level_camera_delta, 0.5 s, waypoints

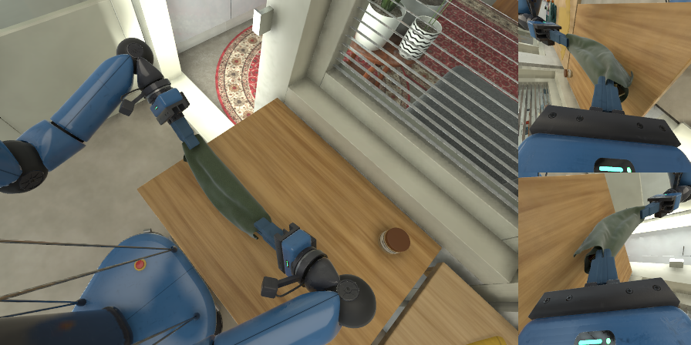R 61 557 140, -55 54 64, -21 -83 52, 2. L -113 557 342, 55 54 -64, -48 83 29, 2. Base. Camera 679, 9 90 43, 100 -9 0

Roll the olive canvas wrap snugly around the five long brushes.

R522501517500500500501 L520502519500500500499
